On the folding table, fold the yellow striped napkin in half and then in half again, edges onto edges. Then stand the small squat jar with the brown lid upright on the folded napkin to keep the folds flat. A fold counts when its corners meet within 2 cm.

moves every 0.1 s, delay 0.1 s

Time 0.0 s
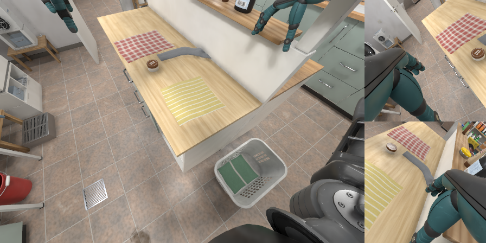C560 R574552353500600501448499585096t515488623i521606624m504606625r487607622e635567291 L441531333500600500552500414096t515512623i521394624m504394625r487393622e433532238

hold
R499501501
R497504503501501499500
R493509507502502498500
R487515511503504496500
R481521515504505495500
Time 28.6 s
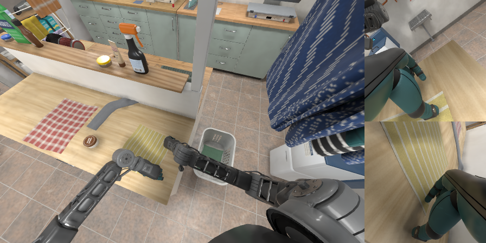C560 R492678314524582551406507533036t515511625i515581625m506544574r490540566e586650252 L469678266507600498406507532036t516488624i515418626m506456574r490460566e405618200

L501504499
R504503498 L505504498
R508504497i502501501 L510504496
R512504496 L515504494500501499500t498499501
R514504495 L517504492t499497501
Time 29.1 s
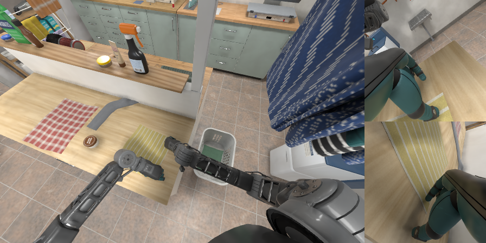C560 R494678313524582552406507533039t515511625i514587625m506544574r490540566e589649251 L472678265507600498406507532040t515492624i515418626m506456574r490460566e406618200

R516504495i503495500 L520504492t499495500
R517504494i503493500 L521504491t500493500
R518504494i503492500 L523504491t501492500
R518504493i502492500 L523504490t502493500
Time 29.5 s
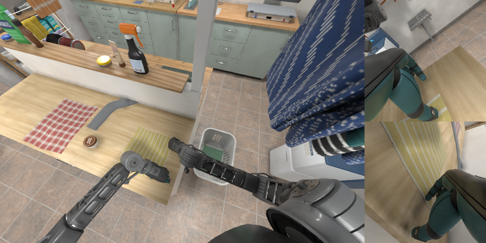C560 R499678311523582552406506533039t515511625i515585625m506544574r490540566e595648249 L480678263506600498406507533039t513491624i515418626m506456574r490460566e407620201

R519504493i502492500 L524504490t502493500
R519505493500500499500t500503500i501492500 L524505490499500500500t502493500i500503500
R517507495502500505500t500504500i501495500m500500499 L520507492501500506500t502497500
R514509496504500512500t500509499i501490500m500500497r500500497 L514508494504500512500t502492499i500508499m500500498r500500498e503497512
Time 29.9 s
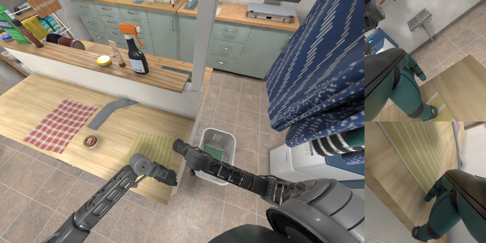C560 R505678309520582553405502532035t515513625i514582625m506544574r490540566e603646246 L489679260502600499406502533036t514489624i515420626m506456574r490460566e410622203

R512509496505501516500t501514498i502485499 L511509494505500516500t501495500i500503500m500500501r500500499
R510509496505501517500m500500497r500500497 L510509495506500517500t501496500i500503500m500500501
R510508496505500517500t500513498i502483498m500500497r500500497 L510508496506500517500t501490499i500508499m500500499r500500499
R510509496506500517500t500508499m500500497r500500497 L510506496506500517500t501496500i500503500m500500499r500500501
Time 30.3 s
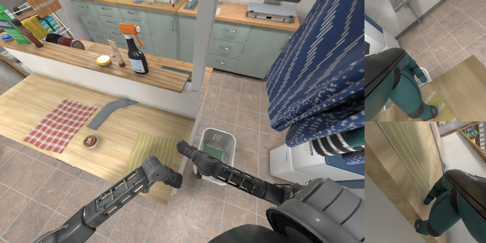C560 R508680308499580560409475532016t516527623i515573625m506544570r490540563e614641235 L491681259477597508408475532032t514488624i515426625m506456574r490460565e412620210

R509508497506500517500t500509498i502485497m500500497r500500497 L509505496506500517500t501490500i500507499m500500498r500500499
R508508496505500517500t500504500i502489498m500500497r500500497 L508505496506500517500t501498500i500500501m500500501r500500501
R508508497505500517500t500506499i502486497m500500497r500501497 L508505497506500517500t501492499i501506499m500501500r500500499
R508508496505500516500t500502500i501491498m500500497r500501497 L508504497505500517500t500491500i499503500m500500502r500500501
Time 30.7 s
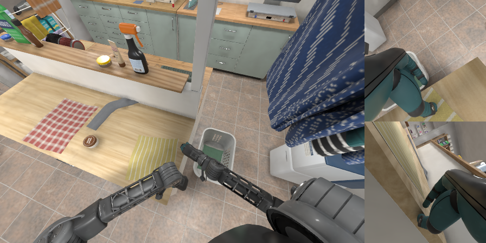C560 R510681308478571567419449528005t516535622i515566624m506544566r490541559e610639215 L494683258453587517418450529024t515483624i516430625m506457573r490460565e419621218

R508507496504501511500t500505499i502488497m500500497 L507502498504499512500t500496500i500503499m500500501
R508505497502501505500t499497501i501495499m500501498r500501499 L507500498503500506500t500492499i500506499m500499498r500499498
R507503498t500495502i501496500m500501501r500501501 L505499497501500502500t500496500i500502501m500500501r500500501
R507502498500500500500t500494502m500500503r500500502 L505498498t500491500m500500501r500500501
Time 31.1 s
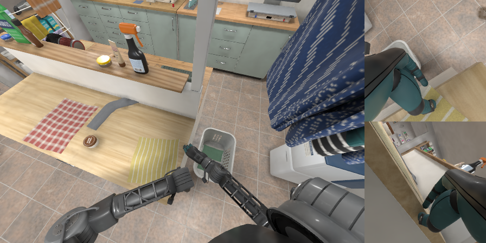C560 R513682307471565570425439526005t516535622i515566625m506544564r490542557e603638204 L496683257443580520425440526015t515476624i516436624m506456572r490459564e424621222

R503500499t500497501r500500502 Lt500492501i499501501
Rm500500502r500500502 L500499500t500492500i500505500
R499499501t500503500i501493499m500500502 L498499501t500500499i500506500
R498499501 L497499501t500494499i501505499
